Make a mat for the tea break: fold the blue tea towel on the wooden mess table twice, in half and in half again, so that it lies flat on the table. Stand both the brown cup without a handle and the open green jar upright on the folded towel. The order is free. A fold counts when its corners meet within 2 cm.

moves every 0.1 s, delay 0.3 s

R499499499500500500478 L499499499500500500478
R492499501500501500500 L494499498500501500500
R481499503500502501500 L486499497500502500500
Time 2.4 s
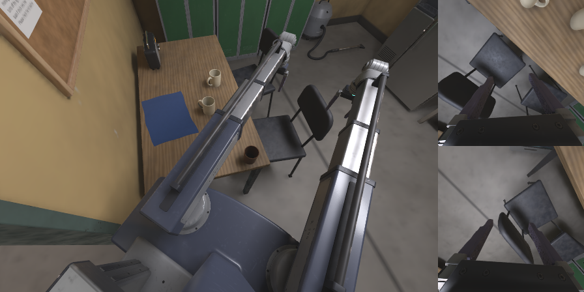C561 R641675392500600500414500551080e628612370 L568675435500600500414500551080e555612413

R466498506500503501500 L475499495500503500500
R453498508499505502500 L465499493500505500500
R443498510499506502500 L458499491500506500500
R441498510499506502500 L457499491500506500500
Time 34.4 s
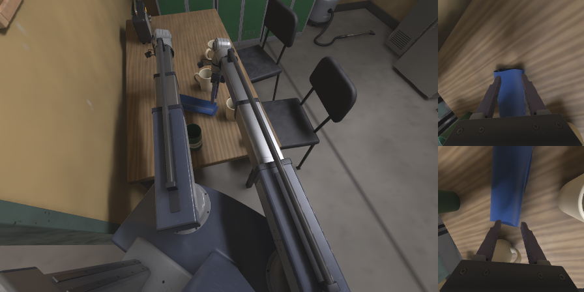C561 R491672409485595473524530592044e507612401 L430672424485595473524530592044e445612416

R501469499e499476500 L501469499e500476501
R500470499e499476500 L500469499e500476501
R500470499e499476500 L500469499e500476501
R500473499e498476498 L500472499e499476499
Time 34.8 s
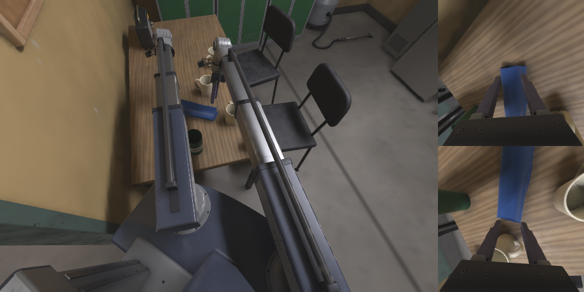C561 R492672409484595472524531592044e508612402 L430672424484595472524531592044e445612417

R501479499e498479497 L501479500e498479497
R501488499e498488498 L501487500e498488498
Re499497499 Le499497499
L500499499
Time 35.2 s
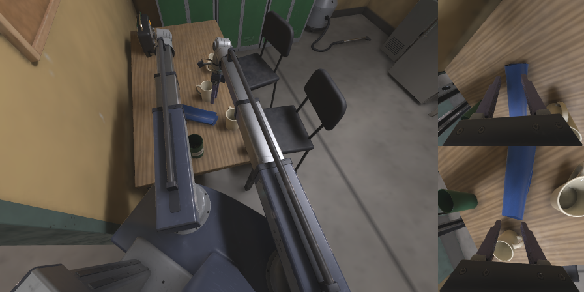C561 R491672409484595472524531592044e507613401 L430672424484595472524531592044e445613417

hold
hold
hold
R498499489502497500500 L497499500502499500486
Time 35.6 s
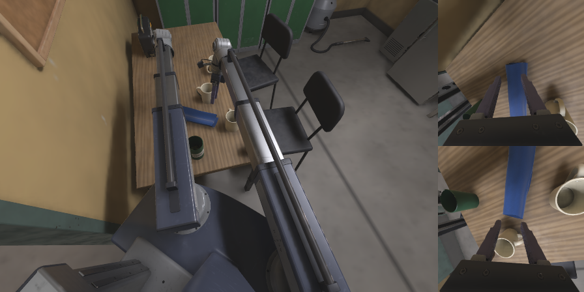C561 R492672409485595473524530592044e507613401 L430672424485595473524530592044e445613416

R495500477504492500500 L493500500503498499500
R491501461506487500500 L487501500505496498500
R488502452508484500500 L484502500506496498500
R487503447509483500500 L482502500507495498500
R487502446509482500500 L482502500507495497500
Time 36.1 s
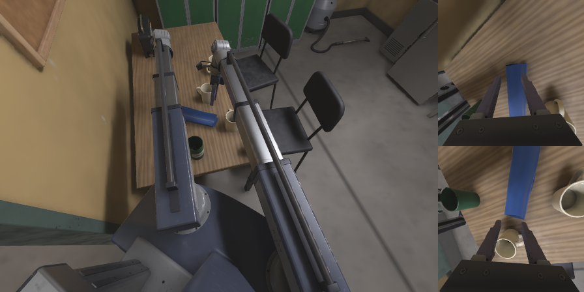C561 R491673405486596475519527594044e506612396 L428673424486596475523528593044e443612415

R487502446508482500500 L482502500507495497500
R487501446507481499500 L482501501507495497500
R487501446507482498500 L482501501507495497500
R487500447507482498500 L482500501507495497500
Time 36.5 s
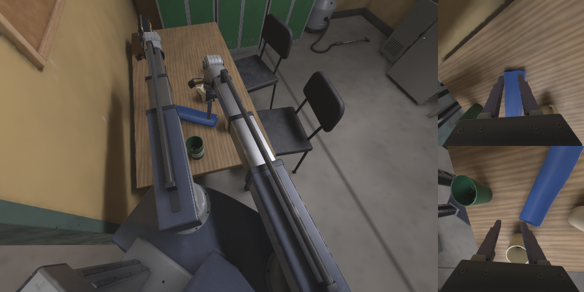C561 R486674385491598483497516599044e500612372 L421674425490598483518519597030e435612411

R487500446507481498500 L482500500507495497500
R488500448507482498500 L483499500507495497500
R490499457505485498500 L485499500505496498500
R493499469503489498500 L490499501504497498500
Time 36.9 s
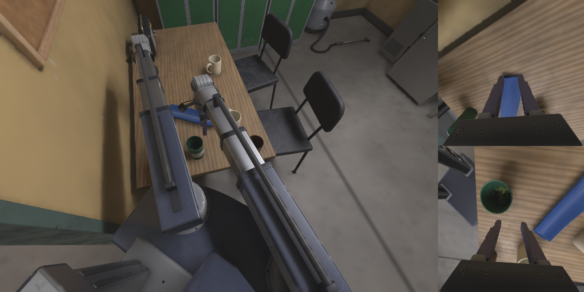C561 R480675364496600492472507596044e494613346 L414675425496600492511509599030e425613407

R496499483502494499500 L495499501
hold
L501498500
hold
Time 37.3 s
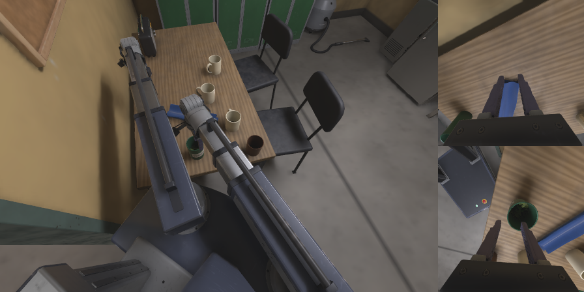C561 R476675346500600499452501588044e489612326 L408675426500600499506501600030e418612403

hold
R501501500 L501500499
R501507500e500508501 L501507499e500508500
R501516500e500517501 L501515500e500517500
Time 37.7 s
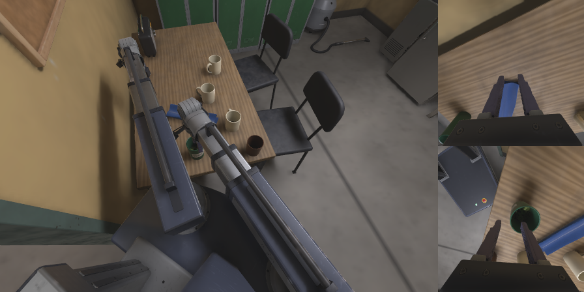C561 R475675345500600500451500587044e489612323 L407675426500600500505500600030e417612403

R501524499e500522500 L501524500e500522500
R501529499e500524500 L501529500e500524500
R501530500e500524501 L501529500e500524500
R500529500e499524501 L500529500e500524500
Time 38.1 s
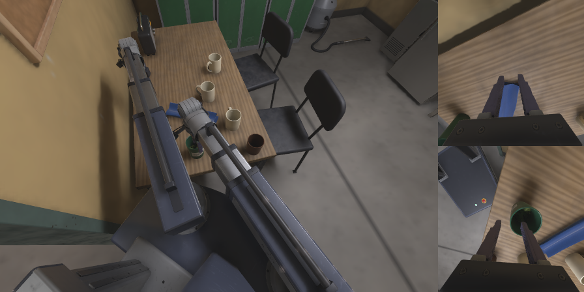C561 R475675345500600500451500587044e489611324 L407675426500600500505500600030e417611403

R500527500e499524501 L500527500e500524500
R501522499e500523500 L501521499e500523500
L501511499
hold
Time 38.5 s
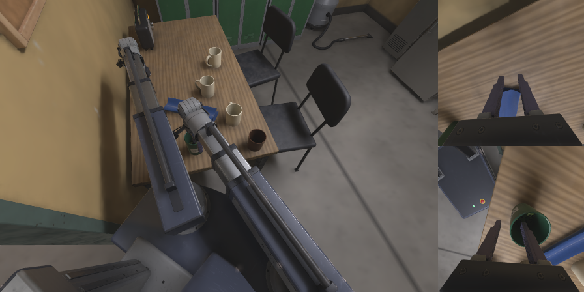C561 R475675345500600500451500587044e489611324 L407675426500600500505500600030e417611403

hold
R500499500
hold
hold
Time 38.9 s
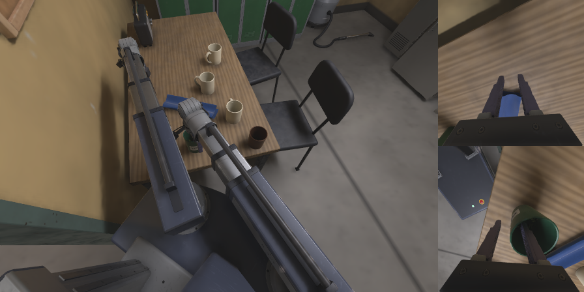C561 R476675345500600500451500587044e489613323 L407675426500600500505500600030e417613403

R501500500500500500460 L501499500
R501500500500500500460
R501499500500500500460
hold
R501499499500500500461
hold
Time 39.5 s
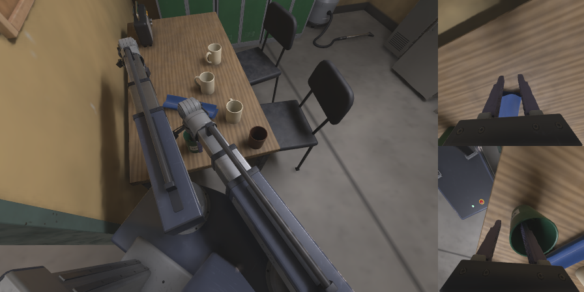C561 R475675345500600500451500587044e489613324 L407675426500600500505500600030e417613403

hold
hold
hold
hold
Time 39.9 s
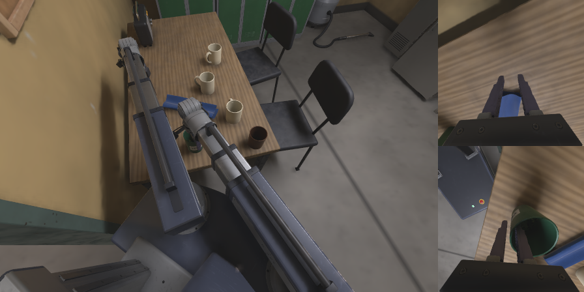C561 R476675345501600500451500587012e489612323 L407675426500600500505500600030e417612403

hold
hold
hold
R501497499 L501496500
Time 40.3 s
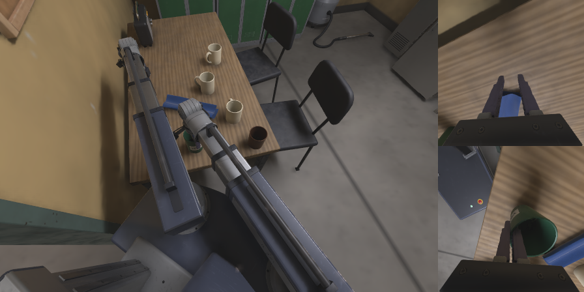C561 R475675345499600502451498587003e489613323 L407675426500600500505500600030e417613403

R501490499e498491505 L501489500e500491500
R501481500e498482504 L501481500e500482500
R501475501e500477502 L501474499e500477500
R501473500e501475500 L501473499e500475500
